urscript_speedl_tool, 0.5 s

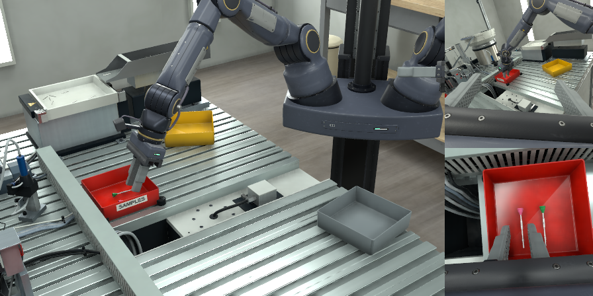R -247 724 1156, -38 90 -23, -52 0 85, 26. L 386 448 1148, -96 7 27, 28 34 90, 110. Camera 775, -2 48 88, 100 4 0

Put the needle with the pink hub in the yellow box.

speedl(in_tool([0.001, -0.003, 0.056, 0.00, 0.01, 0.00]), a=5) # right
rq_move(195) # right
speedl(in_tool([0.000, 0.000, 0.001, 0.00, 0.00, 0.00]), a=5) # left
rq_move(0) # left
